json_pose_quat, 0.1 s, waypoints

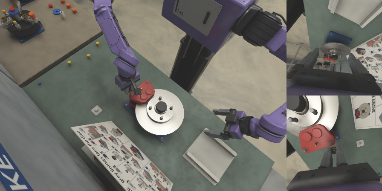R 494 -12 172, 0 0 -100, 99 -12 0, 16. L 354 351 198, 16 -62 -77, 97 25 0, 94. Base. Camera 735 280 888, -34 -28 -90, -71 70 5
{"right": {"position": [0.494, -0.012, 0.172], "rotation": [0.001, 0.747, 0.665, 0.000], "gripper": 0.016}, "left": {"position": [0.354, 0.351, 0.198], "rotation": [0.272, 0.576, 0.743, -0.208], "gripper": 0.094}, "base": [0.000, 0.000, 0.000]}

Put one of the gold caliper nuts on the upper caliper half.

{"right": {"position": [0.492, 0.002, 0.170], "rotation": [0.001, 0.717, 0.697, 0.000], "gripper": 0.010}, "left": {"position": [0.355, 0.350, 0.199], "rotation": [0.271, 0.578, 0.741, -0.208]}}
